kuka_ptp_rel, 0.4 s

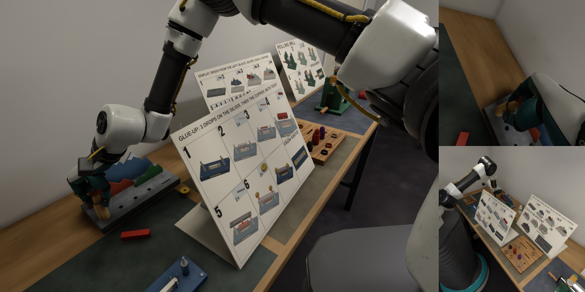R joints -52 141 101 19 -15 130, 553 -349 952, -1 0 -100, 99 -17 -1, 10, tips 15 29 124, 15 64 126, 7 45 63, -10 43 56, -22 41 51. Torso joints 361. Base. Camera 275 81 1345, -3 -85 -52, -100 6 -4

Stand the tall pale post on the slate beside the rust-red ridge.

PTP_REL {A1 -0.07, A2 0.01, A3 -0.07, A4 -0.11, A5 0.04, A6 0.12}
GRIP(10.5)
SET_thumb({thumb_x -1.2, thumb_y -11.1, thumb_z 2.8})
SET_index({index_x -1.2, index_y 11.3, index_z 2.8})
